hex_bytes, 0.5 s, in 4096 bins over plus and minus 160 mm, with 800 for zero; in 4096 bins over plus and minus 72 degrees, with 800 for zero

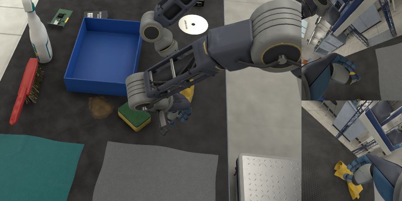R 118 886 766, 0 100 0, 94 0 -33, 15, tips 13 27 104, 18 53 105, 3 55 105, -11 54 102. L 87 822 538, 0 100 0, -85 0 -53, 17, tips 12 -24 105, 18 -54 105, 4 -55 105, -11 -55 102. Camera 953, 1 80 59, 100 -1 0

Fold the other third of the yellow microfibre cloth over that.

7F280286D7FA803830CFE8017B381C80081E8068007FF80A8008008003AF621A4A7F2806A7DC89800800800800800800800800800800800800
